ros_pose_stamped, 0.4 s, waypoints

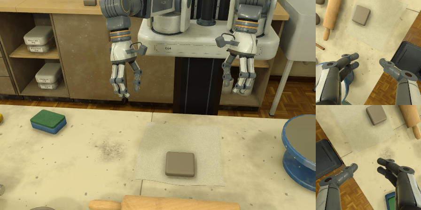R 540 -262 133, 35 17 -92, 87 -44 24, 45, tips 0 -34 145, 12 28 146, -12 28 146. L 554 38 176, 31 -10 -94, -89 -37 -26, 47, tips 0 34 145, 12 -30 147, -12 -30 147. Camera 1250 -124 606, -80 -6 -59, -8 100 0
right_pose: {position: {x: 0.5405, y: -0.2619, z: 0.1329}, orientation: {x: 0.825, y: 0.529, z: 0.196, w: 0.021}}
right_gripper: {position: 0.0447}
right_thumb: {thumb_x: 0.0000, thumb_y: -0.0336, thumb_z: 0.1451}
right_index: {index_x: 0.0115, index_y: 0.0281, index_z: 0.1461}
right_middle: {middle_x: -0.0115, middle_y: 0.0283, middle_z: 0.1461}
left_pose: {position: {x: 0.5539, y: 0.0383, z: 0.1762}, orientation: {x: -0.813, y: 0.558, z: -0.159, w: 0.048}}
left_gripper: {position: 0.0469}
left_thumb: {thumb_x: 0.0000, thumb_y: 0.0343, thumb_z: 0.1455}
left_index: {index_x: 0.0115, index_y: -0.0298, index_z: 0.1466}
left_middle: {middle_x: -0.0115, middle_y: -0.0298, middle_z: 0.1466}

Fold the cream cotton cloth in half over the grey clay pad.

right_pose: {position: {x: 0.5395, y: -0.1965, z: 0.0630}, orientation: {x: 0.713, y: 0.694, z: 0.071, w: 0.073}}
right_gripper: {position: 0.0478}
right_thumb: {thumb_x: 0.0000, thumb_y: -0.0329, thumb_z: 0.1457}
right_index: {index_x: 0.0115, index_y: 0.0322, index_z: 0.1467}
right_middle: {middle_x: -0.0115, middle_y: 0.0325, middle_z: 0.1467}
left_pose: {position: {x: 0.5453, y: 0.0004, z: 0.0673}, orientation: {x: -0.692, y: 0.705, z: -0.115, w: 0.109}}
left_gripper: {position: 0.0480}
left_thumb: {thumb_x: 0.0000, thumb_y: 0.0329, thumb_z: 0.1454}
left_index: {index_x: 0.0115, index_y: -0.0324, index_z: 0.1465}
left_middle: {middle_x: -0.0115, middle_y: -0.0324, middle_z: 0.1465}
